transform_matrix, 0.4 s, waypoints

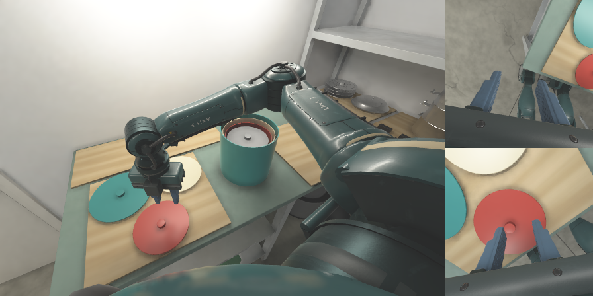R 400 -79 106, -1 0 -100, -61 -80 1, 38. L 420 274 281, 0 0 -100, 0 -100 0, 50. Base. Head -35 42. Camera 98 -48 526, 61 -43 -67, -57 -82 0
right matrix: 0.796 -0.605 -0.007 0.400 -0.605 -0.796 -0.004 -0.079 -0.003 0.008 -1.000 0.106; gripper: 0.038
left matrix: 1.000 -0.001 -0.003 0.420 -0.001 -1.000 -0.002 0.274 -0.003 0.002 -1.000 0.281; gripper: 0.050
base: 0.000 0.000 0.000
head: -0.610 0.733

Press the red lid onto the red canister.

right matrix: 0.830 -0.558 0.000 0.396 -0.558 -0.830 0.000 -0.041 0.000 0.000 -1.000 0.080
left matrix: 1.000 -0.002 -0.002 0.420 -0.002 -1.000 -0.002 0.274 -0.002 0.002 -1.000 0.282
